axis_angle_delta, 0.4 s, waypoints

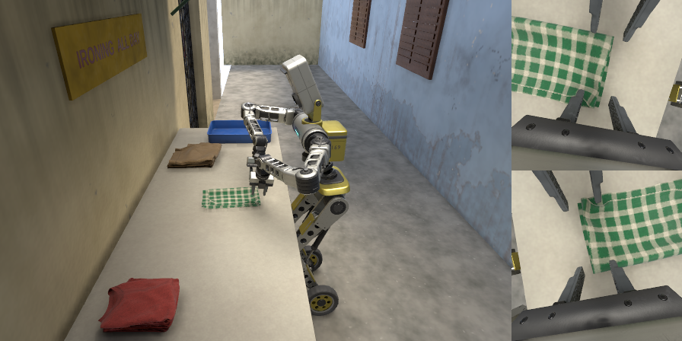R 326 50 61, 12 33 -94, 99 -1 12, 46. L 325 173 63, 11 -32 -94, -99 1 -11, 46. Base. Camera 467 1630 923, -8 -89 -45, -100 9 -1

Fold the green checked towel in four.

right position: 0.1 0.0 -0.6; rotation: -0.66 0.75 -0.06 0.6
left position: 0.1 0.0 -0.7; rotation: 0.34 0.80 0.48 0.3
base: 0.0 0.0 0.0
